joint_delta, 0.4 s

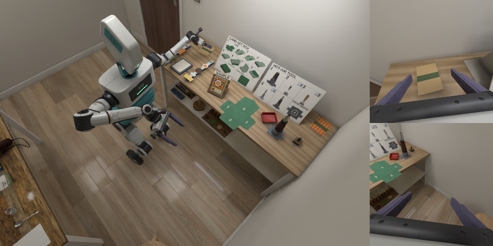R joints -36 143 51 125 -103 46 77, 513 -104 278, 68 22 -70, 31 -95 0, 128. L joints -27 39 83 89 -153 73 13, 100 882 114, 17 71 -68, 98 -21 2, 128. Torso joints 317. Base. Camera 883 -554 1365, -30 42 -85, 82 57 -1

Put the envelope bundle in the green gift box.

L427548433387506417614500 B500500500
